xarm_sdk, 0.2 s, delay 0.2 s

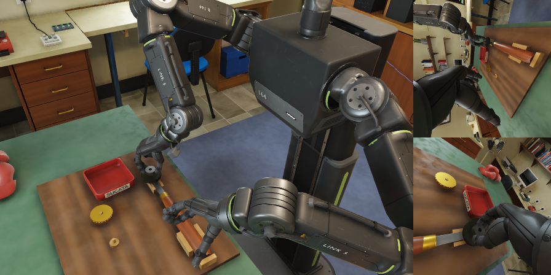R 454 -100 62, -1 0 -100, 74 -67 0, 21, tips 13 23 104, 20 56 105, 5 56 104, -8 34 52, -17 33 47. L 514 219 178, 64 -6 -76, 9 100 0, 81, tips 13 10 103, 18 -89 104, 3 -90 105, -11 -90 102, -24 -88 86. Base. Camera 684 566 723, -41 -67 -62, -86 51 1
right.set_servo_cartesian([453.6, -100.3, 61.7, -179.8, 0.5, 47.6])
right.set_gripper_position(217)
right.move_thumb(13.2, 22.8, 104.1)
right.move_index(19.9, 56.3, 105.2)
right.move_middle(5.3, 55.6, 104.3)
right.move_ring(-8.0, 33.7, 52.3)
right.move_little(-17.2, 33.2, 46.7)
left.set_servo_cartesian([514.5, 219.2, 177.9, 180.0, 40.2, 174.6])
left.set_gripper_position(850)
left.move_thumb(12.7, 10.4, 103.3)
left.move_index(17.7, -89.1, 104.2)
left.move_middle(3.3, -89.5, 105.2)
left.move_ring(-10.5, -90.1, 102.1)
left.move_little(-23.6, -87.9, 85.7)
base.move(0.0, 0.0, 0.0)

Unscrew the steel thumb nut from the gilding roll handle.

right.set_servo_cartesian([452.5, -100.9, 62.4, -179.5, 0.0, 107.6])
right.set_gripper_position(59)
right.move_thumb(13.2, 35.8, 101.1)
right.move_index(19.1, 48.3, 103.3)
right.move_middle(5.4, 50.7, 103.3)
right.move_ring(-7.9, 33.6, 49.0)
right.move_little(-17.3, 33.2, 43.6)
left.set_servo_cartesian([514.8, 218.5, 178.0, 179.8, 40.2, 174.6])
left.move_thumb(12.6, 10.3, 103.3)
left.move_index(17.8, -89.0, 104.3)
base.move(0.1, -0.1, 0.0)
